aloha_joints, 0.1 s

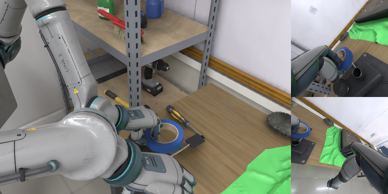R joints 150 44 33 109 99 44 -166, 564 -154 245, 0 1 -100, 92 39 0, 93, tips 15 -10 122, 21 103 119, 4 105 123, -13 105 119, -28 101 98. L joints 146 -11 29 114 -72 -62 150, 528 91 128, 17 21 -96, -81 -52 -26, 13, tips 16 -31 120, 23 -59 122, 5 -59 122, -8 -28 64, -17 -31 57. Torso joints 727. Camera 575 -422 684, -10 78 -62, 99 12 0
[2.553, -0.198, 0.506, 1.994, -1.260, -1.090, 2.627, 0.13, 0.016, -0.031, 0.120, 0.023, -0.059, 0.122, 0.005, -0.059, 0.122, -0.008, -0.028, 0.064, -0.017, -0.031, 0.057, 2.613, 0.761, 0.583, 1.901, 1.725, 0.772, -2.896, 1.00, 0.015, -0.010, 0.122, 0.021, 0.103, 0.119, 0.004, 0.105, 0.123, -0.013, 0.105, 0.119, -0.028, 0.101, 0.098, 0.727]

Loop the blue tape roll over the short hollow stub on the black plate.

[2.557, -0.207, 0.601, 2.013, -1.234, -1.144, 2.655, 0.00, 0.017, -0.055, 0.109, 0.021, -0.046, 0.118, 0.005, -0.048, 0.116, -0.008, -0.029, 0.064, -0.017, -0.031, 0.058, 2.613, 0.761, 0.583, 1.901, 1.724, 0.770, -2.895, 1.00, 0.015, -0.010, 0.122, 0.021, 0.103, 0.119, 0.004, 0.105, 0.123, -0.013, 0.105, 0.119, -0.028, 0.101, 0.098, 0.728]
